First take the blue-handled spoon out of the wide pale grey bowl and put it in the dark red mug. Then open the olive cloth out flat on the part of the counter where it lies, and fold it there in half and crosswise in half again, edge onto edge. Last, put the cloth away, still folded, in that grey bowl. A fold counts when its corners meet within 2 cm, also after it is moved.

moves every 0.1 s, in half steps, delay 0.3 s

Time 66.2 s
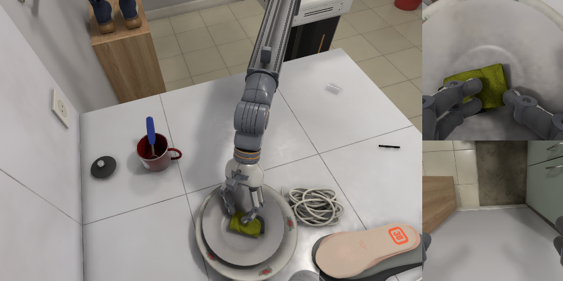C555 R409608489500600500529500404126t500425646i512574647m488574647e429554503 L506665310488584446414518547022t500520645i512481647m488481647e522611365

hold
L502506499t500501501
L502508499
L501510497
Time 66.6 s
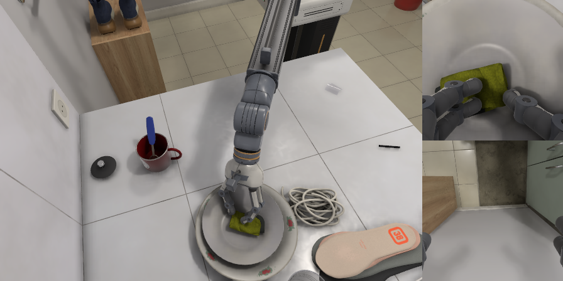C555 R409608489500600500529500404126t500425646i512574647m488574647e429554503 L506665310488584446414518547022t500520645i512481647m488481647e522611365

L501510497
L502512499
L502502499
Lt500500499
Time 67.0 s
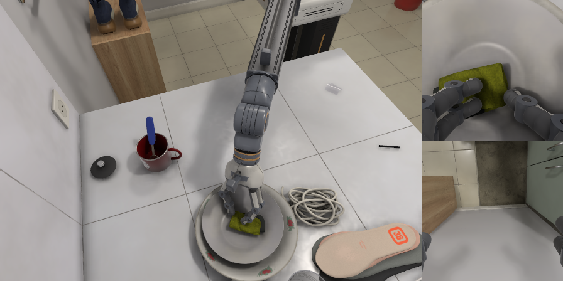C555 R409608489500600500529500404126t500425646i512574647m488574647e429554503 L506666310488583446414518547022t500520646i512481647m488481646e522612364

hold
hold
hold
hold
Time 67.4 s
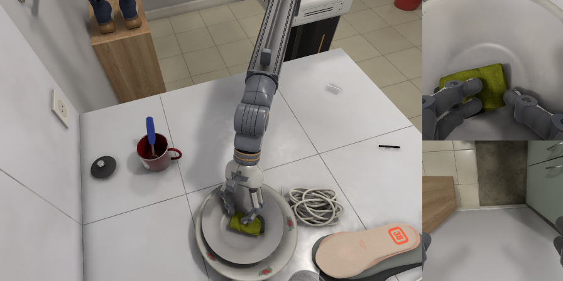C555 R409608489500600500529500404126t500425646i512574647m488574647e429554502 L507666310488584446414518547022t500520645i512481647m488481646e522612364

Lt500496500i500505500m500505500
L502504499
L502506499t500496500i500505500m500505500
Lt500496500i500505500m500505500
Lt500496500i500505500m500505500
L499506498t500496500i500505500m500506500
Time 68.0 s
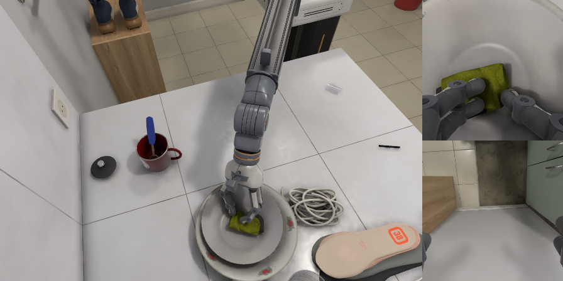C555 R409608489500600500529500404126t500425646i512574647m488574647e429554503 L507666310488584446414518547015t500516645i512485647m488485647e522612365

L499508498t500496501i500505500m500506500
Lt500496500i500505500m500506499
L502508499t500495500i500505500m500501499
Lt500494500i500506500m500501499
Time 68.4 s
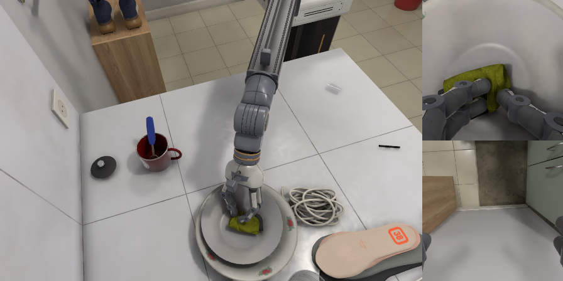C555 R409608489500600500529500404126t500425646i512574647m488574647e429554502 L507666310488583446414519547006t500512645i512491647m488488647e522612365

Li500506500
Lt500493499i500506499m500501500
Lt500490495i500508496m500507498
Lt500481490i500516492m500514495
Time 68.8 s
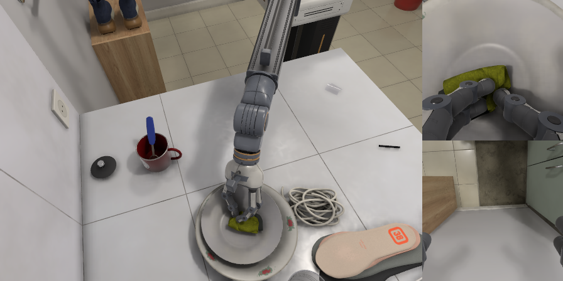C555 R409608489500600500529500404126t500425646i512574647m488574647e429554502 L507666310488583446414519547001t500509647i512494648m488488647e522612365

Lt500474484i500522488m500520491
Lt500476486
hold
hold
hold
